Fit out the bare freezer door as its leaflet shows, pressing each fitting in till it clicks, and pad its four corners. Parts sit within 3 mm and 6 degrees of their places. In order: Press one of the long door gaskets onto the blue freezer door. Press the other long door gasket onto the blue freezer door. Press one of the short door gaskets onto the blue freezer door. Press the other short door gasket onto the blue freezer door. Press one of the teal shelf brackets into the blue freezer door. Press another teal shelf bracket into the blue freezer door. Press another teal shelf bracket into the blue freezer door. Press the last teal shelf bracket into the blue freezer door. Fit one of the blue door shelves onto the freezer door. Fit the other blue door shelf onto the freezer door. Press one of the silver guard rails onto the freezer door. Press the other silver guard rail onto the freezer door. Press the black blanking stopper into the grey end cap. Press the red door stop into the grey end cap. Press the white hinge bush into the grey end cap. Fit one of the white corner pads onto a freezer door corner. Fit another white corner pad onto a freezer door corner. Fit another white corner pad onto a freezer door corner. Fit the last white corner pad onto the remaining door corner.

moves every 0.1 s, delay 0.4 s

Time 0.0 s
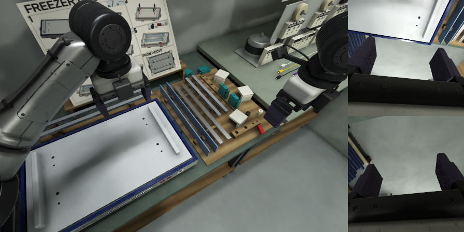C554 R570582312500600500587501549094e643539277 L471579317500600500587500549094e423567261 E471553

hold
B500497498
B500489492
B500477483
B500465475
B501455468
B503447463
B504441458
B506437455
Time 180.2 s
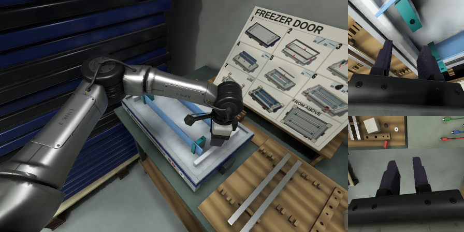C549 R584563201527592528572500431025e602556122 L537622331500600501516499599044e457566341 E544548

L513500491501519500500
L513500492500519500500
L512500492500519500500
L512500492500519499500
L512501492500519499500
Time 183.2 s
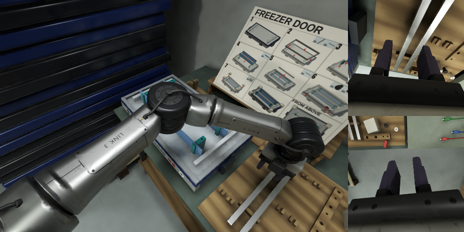C549 R584563201527592528572500431025e602557122 L577629306500600499572500431044e497574321 E544548

hold
hold
hold
L500500500
hold
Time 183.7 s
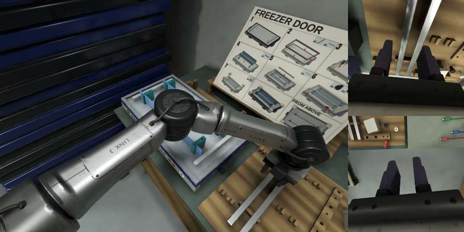C549 R584563201527592528572500431025e602557122 L580633304499600499562500422044e501577318 E544548

L500508500500500500487
L500520500
L500530499
L500533498
L500529498
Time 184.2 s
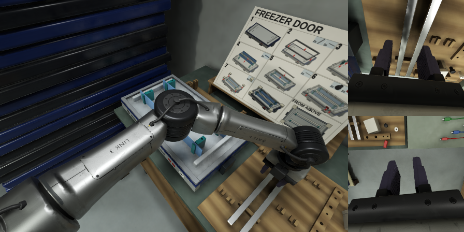C549 R584563201527592528572500431025e602557122 L580633304500600499562500422044e501577318 E544548

L500522499
L500515500
L500513500
L500509501
hold
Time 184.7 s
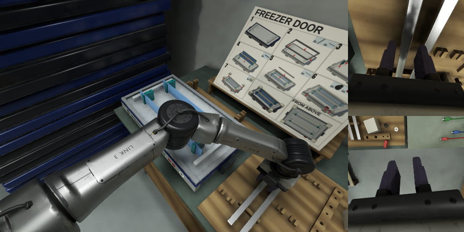C549 R584563201527592528572500431025e602557122 L580647303499600499562500422031e502585316 E544548

hold
L500500500501500499469
hold
L500500500500500500500
hold
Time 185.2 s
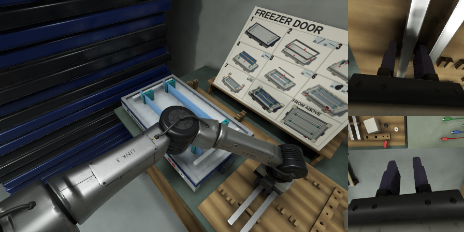C549 R584563201527592528572500431025e602557122 L580653303499600499562500422031e502588315 E544548

hold
hold
hold
hold
L500499500
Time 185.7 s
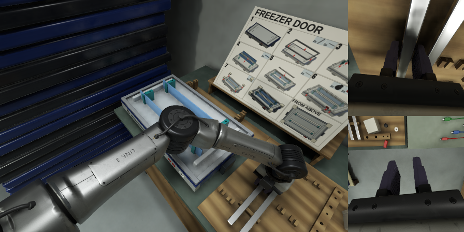C549 R584563201527592528572500431025e602557122 L580653304500600500562500422022e502588316 E544548

L500493500
L500488500
L500490500
L500495500
L500499500
hold
